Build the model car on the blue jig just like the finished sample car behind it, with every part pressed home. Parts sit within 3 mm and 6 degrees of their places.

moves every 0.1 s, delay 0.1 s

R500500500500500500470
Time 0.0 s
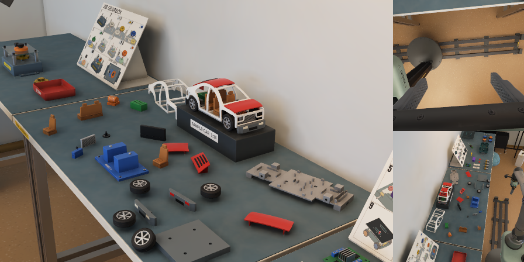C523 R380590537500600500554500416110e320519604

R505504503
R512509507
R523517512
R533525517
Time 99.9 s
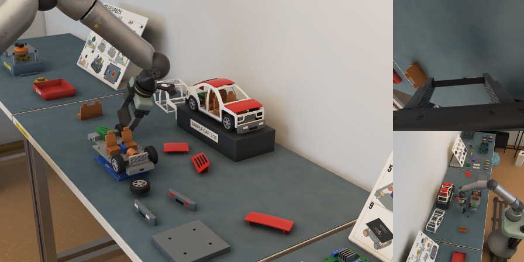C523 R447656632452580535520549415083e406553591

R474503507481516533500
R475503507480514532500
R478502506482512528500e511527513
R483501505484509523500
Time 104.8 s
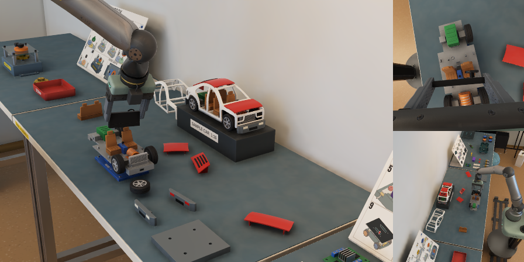C523 R456635571475590537587504549083e396533553

R501528496501496497500
R500518499
R500508500
R500503500500500500500
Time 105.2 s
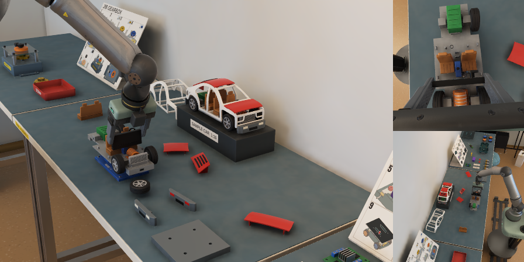C523 R457645570476590537584500554083e400536553

hold
hold
R500504500
R500508500
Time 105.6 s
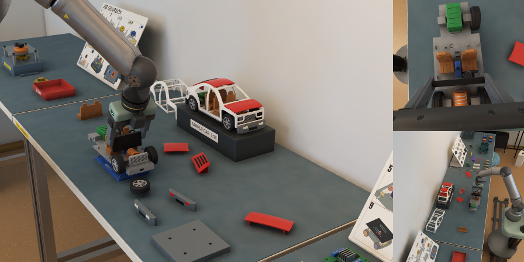C523 R457646570476590537584500554083e401536553

R501509500
R500509500
R500509500
R500507500
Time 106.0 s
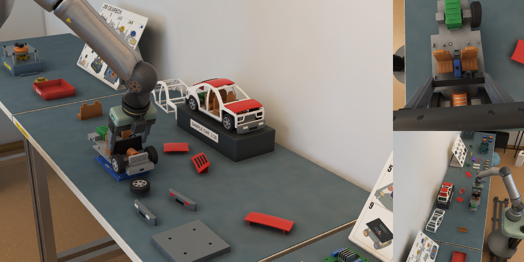C523 R457650570476590537584500553083e403538553

R500504500
hold
R500501500
hold
R500500500
hold
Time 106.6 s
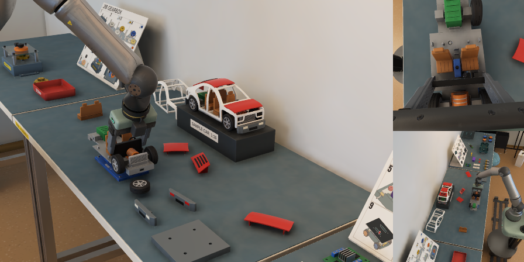C523 R457651570476590537584500554083e403538552

hold
R500500500500500500510
R500500500500500500506
hold
hold
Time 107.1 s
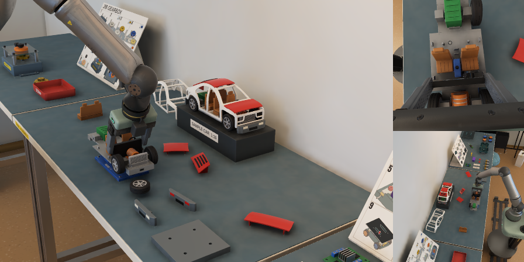C523 R457651570476590537584500554089e403538552

R500495500
R500485500
R500475499500501501500
R501468498499503503500
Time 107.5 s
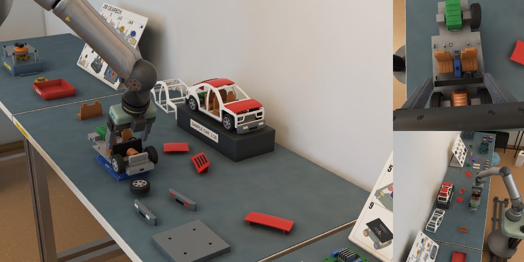C523 R457646570476590537585500553089e402537552

R502471496497509506500
R504480492495517511500
R505492488492524516479
R507502486490530519500
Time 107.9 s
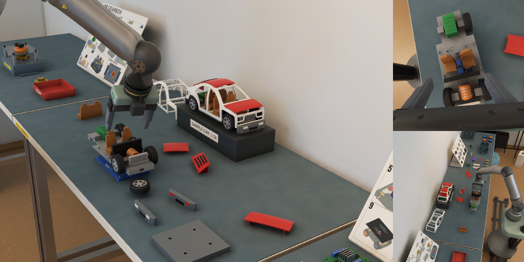C523 R458636566471588537594518530077e399535553

R507508485488532520500
R507510484487532520500e521517508
R507510485486531520500
R507509485485531520500
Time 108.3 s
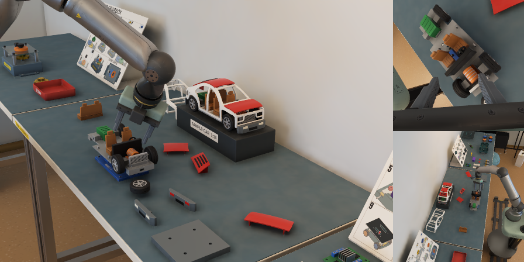C523 R461639559462585536585547478068e408542556

R508510484484531520500
R508510484483530519500
R507510485483530519500
R507509485482530519500
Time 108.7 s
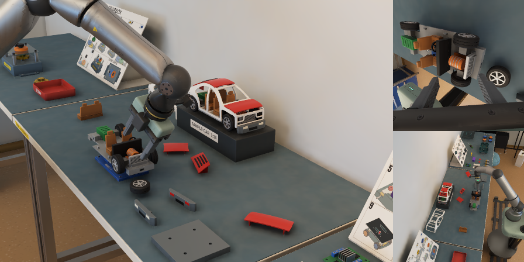C523 R464643553454582534553556437068e415549557

R507509484481529519500
R507509485480529519500
R507509485480529519500e519529504
R507510485479528519500
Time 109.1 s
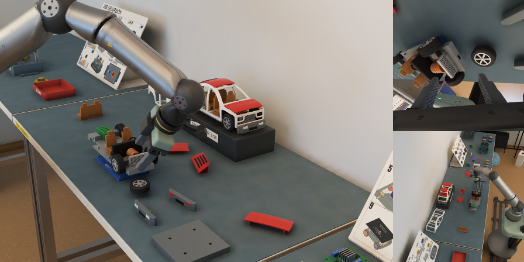C523 R468647545445577533495537407068e426563559

R506509486480525517500
R505507487482521515500
R505506490486516511500
R504505494491511507500
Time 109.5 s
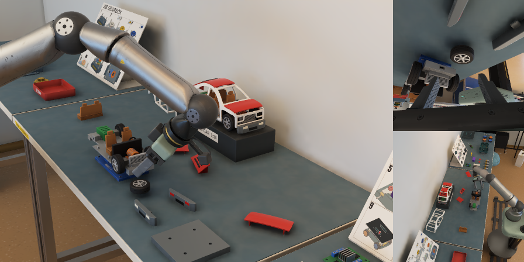C523 R470650540439573532462508408068e430572558

R501502497495507504500
hold
hold
R497509501500500501500
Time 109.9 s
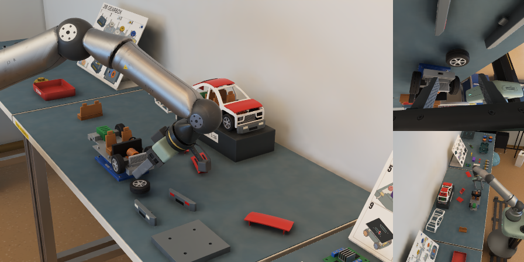C523 R471651539438572533454500411068e432576558

R494518502500500502500
R493522503
R493520504
R494516504
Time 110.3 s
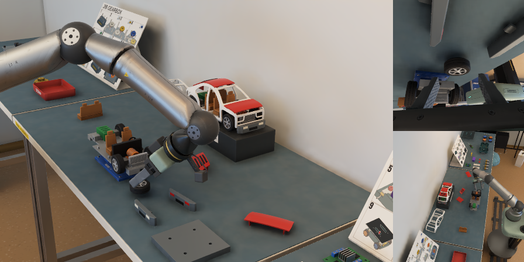C523 R468660540437570533454499411068e433579559

R496512503
R497508501
R498505500
R499502500
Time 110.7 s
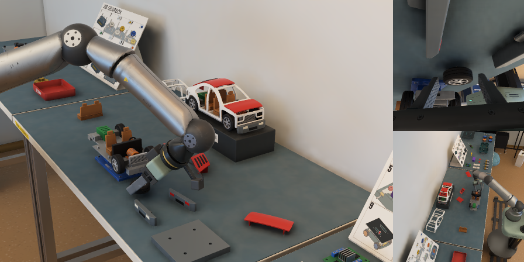C523 R467664541437570533454499411068e433579559

hold
R500500500500500500460
R500500500500500500460
R500500500500500500460
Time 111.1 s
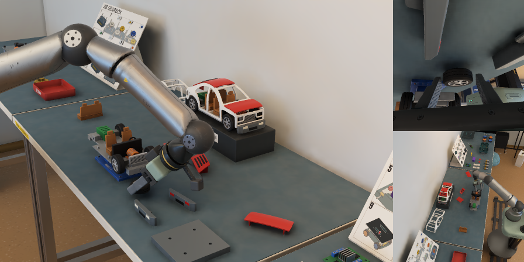C523 R466664541437570533454500411049e433580560

R500500500500500500490
R500500500500500500490
R500500500500500500490
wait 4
R500488500500499499500
R500476499501498495500e492481505
R499468496504494484500
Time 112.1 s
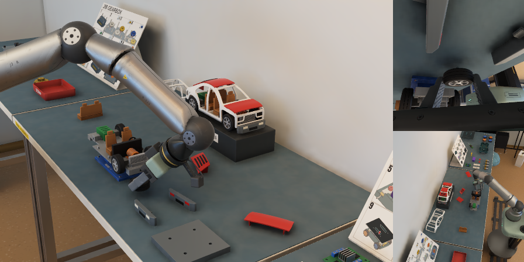C523 R467660541438571532455501411049e433578560

R498464493506489472500
R497463490506485465500
R498465490505483464500
R499467491502482464500
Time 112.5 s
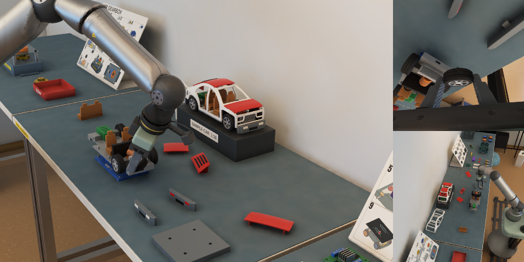C523 R466645538468590531477524406049e419554561

R498467491500483465500
R498469492498485470500
R500474492497487475500
R500482495497490482500
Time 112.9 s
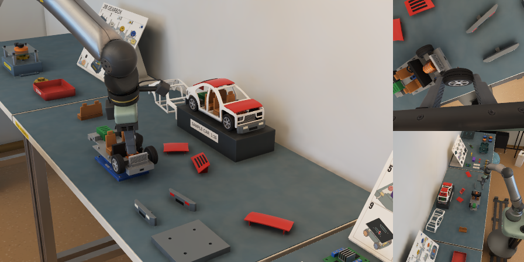C523 R465631534508596527514526404049e394532557

R499488496498494488500
R501494498
hold
R501500500500500500500
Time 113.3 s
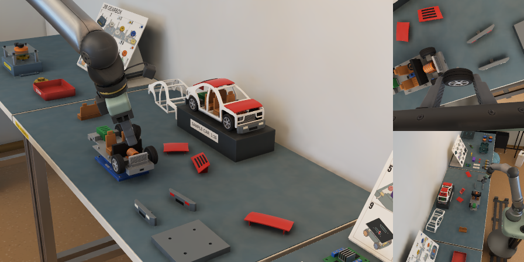C523 R465627532520594526525521405049e384527554

hold
hold
B500505500
B500516500
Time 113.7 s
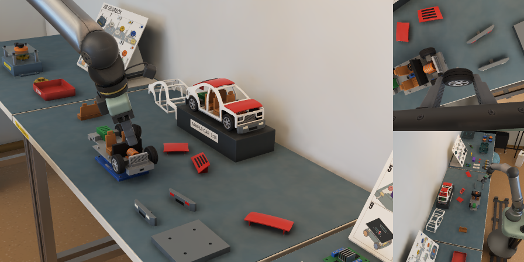C523 R465627532520594526526521406049e384526554

B500529500
B500540500
R499500501 B501548500
B501555500
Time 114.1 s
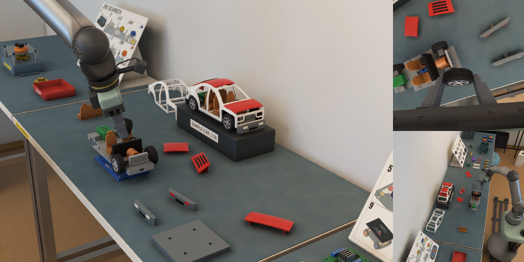C523 R457627544520594526525521406049e378527564

B500560499
B500563499
B500564500
B500562500
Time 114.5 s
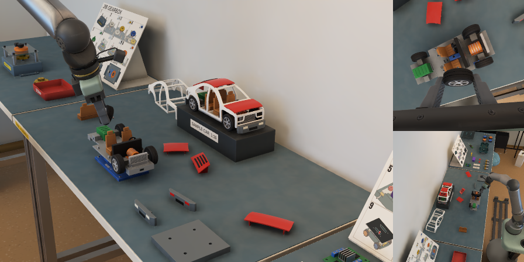C523 R443627567520594526525521405049e364526586

B500557500
B500551500
B500543500
B500534500
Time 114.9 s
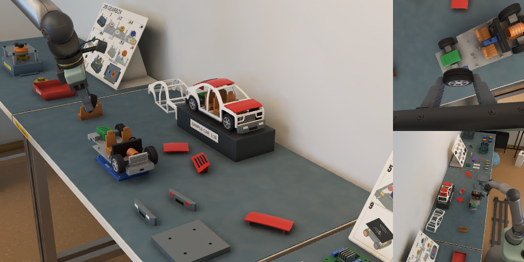C523 R428627590521594526525520405049e347526612

B500523500
B500512500
hold
hold
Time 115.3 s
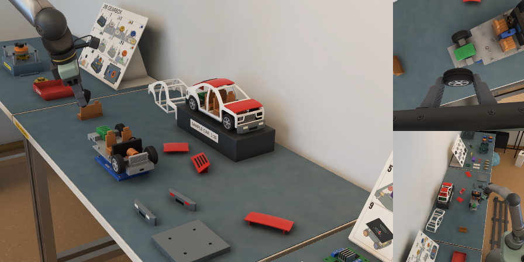C523 R424627595521594526525520405049e343526617

hold
hold
R500501500500500499500
R499507498499497495500
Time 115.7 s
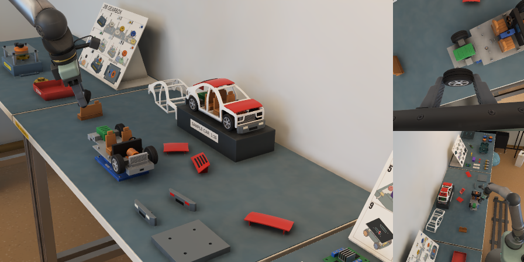C523 R425627595521594526525520405049e344526617

R499514496497494489500
R499521495496492483500
R498525493494491480500
R497525493493491480500
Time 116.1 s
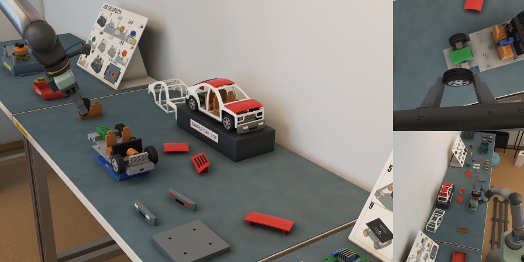C523 R424634593536590525538510408049e342526614

R497522494493492482500
R497520494493493484500
R497520495493493485500
R498518495493494486500
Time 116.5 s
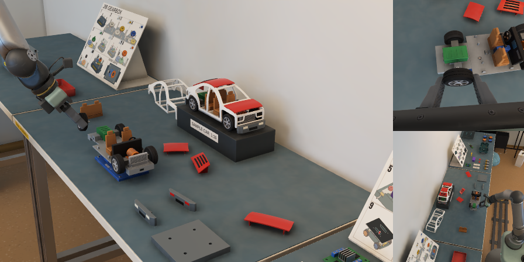C523 R423644591556580521548489413049e342526608

R500514496495496490500
R500511497496497492500e516508504
R500510498496497493500e517508507
R500512500497498494500e523512514
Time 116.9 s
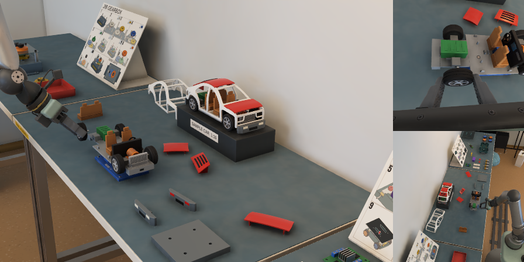C523 R423651589566572519551475418049e349529607

R500513499498499495500e534520535
R502510499497498494500e535525546
R504507501496498495500e525522533
R504507501e515514516
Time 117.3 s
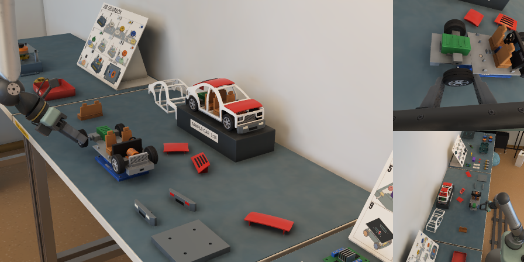C523 R423656589572567518551466421049e363539622

hold
hold
hold
hold
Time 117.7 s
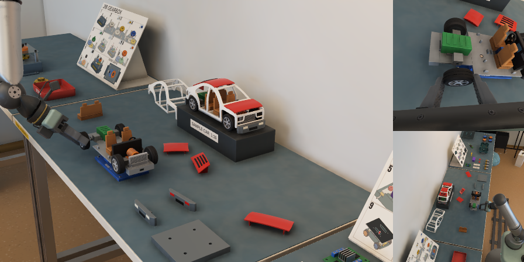C523 R424657589572567517551466421049e365541624

R503501502e503503504
R507500504501499499500e505506509
R509500506e505506511
R507500505e503505510
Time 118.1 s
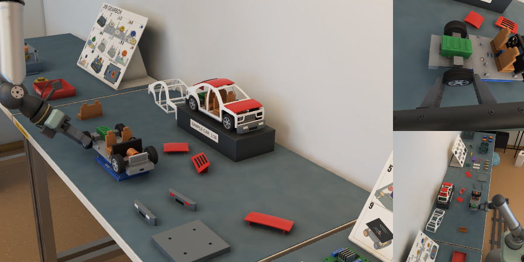C523 R426657590573566518551466421049e366542626

R507500505
R507500505
hold
hold
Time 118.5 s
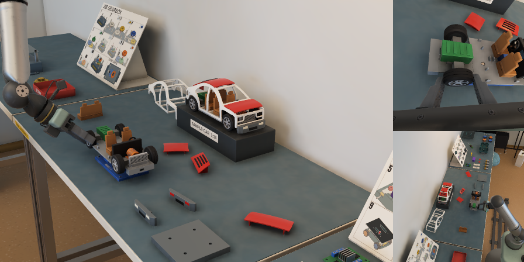C523 R428657592572567518551466421049e367543629

R502500502
R501500501
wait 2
R501500501500500499510
R501500501500500499507
hold
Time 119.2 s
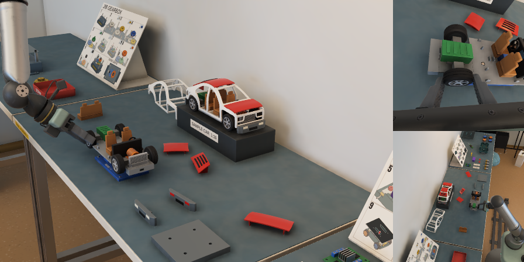C523 R428657592573567518551466421049e367543629

hold
R495497499
R488490497
R482485502498498501500
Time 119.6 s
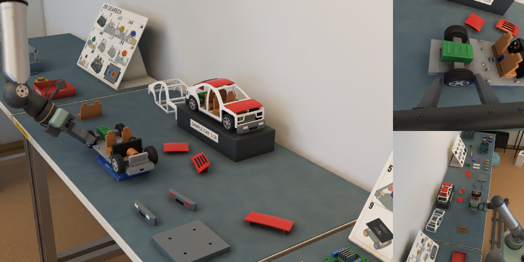C523 R428656592573566518551466421056e366543629

R478484513495496503500
R480488527492493504538
R483494539488489506500e464485529
R486498548486487507500e464490538
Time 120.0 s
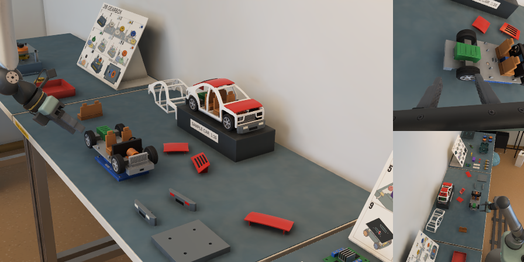C523 R419650597570570517557462427058e354534630

R486500556485485508500e460489529
R486501558485484508500e459489520
R486502560485483509500e463492517
R486502560486482510500e470493507
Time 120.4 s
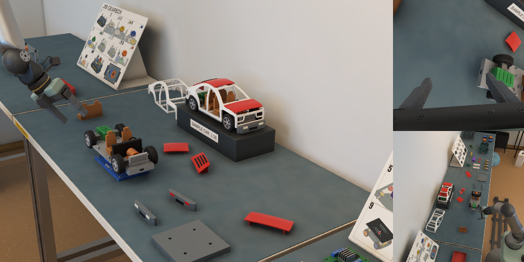C523 R412650621557581515575456451094e336529644

R488501556488483508500e478495503
R490500552489484507500e481503519
R490501549491485508500e482509532
R489501543492486508500e483513536
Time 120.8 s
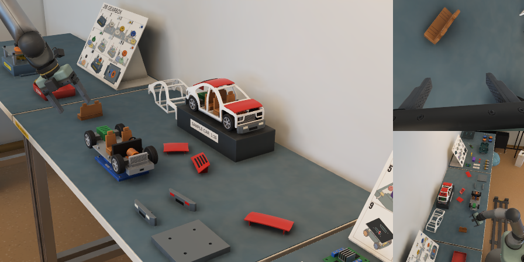C523 R407650646543590511590459482094e325528649

R492501530494490506500e486512529
R495501520496493503500e491509519
R497501510498496502500e495505509
hold
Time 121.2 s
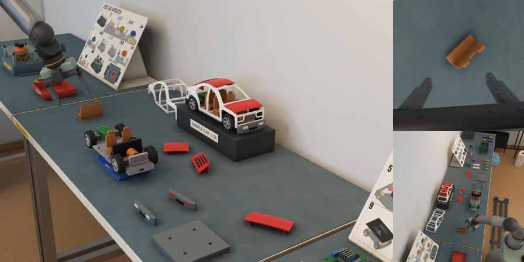C523 R403651660533594508594467501094e319533662

R500500500
R500500500
B500499500
B500493500
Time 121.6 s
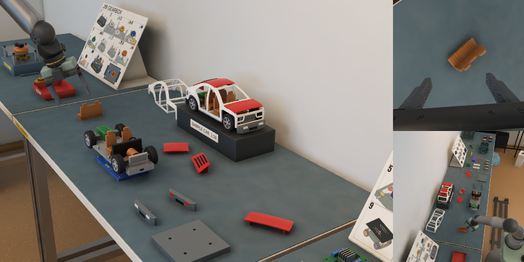C523 R403651661532594508595467502094e318533662

B500481500
B500467500
B500455500
B500447500
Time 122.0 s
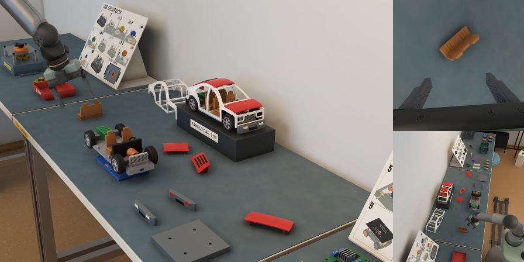C523 R409651653532594508594467502094e323533656

B500443500
B500444500
B500449500
B500459500
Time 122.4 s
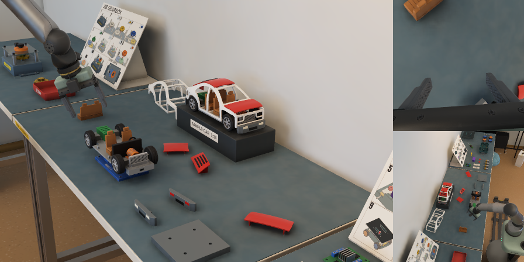C523 R422651632532594508595467502094e336533635

B500472500
B500487500
hold
hold
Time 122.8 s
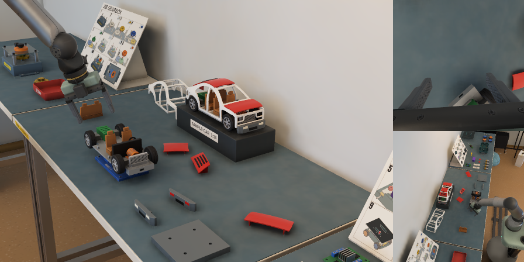C523 R428651623532594508595467502094e343533624

hold
hold
hold
R497501509499497502500
R494501519497493503500
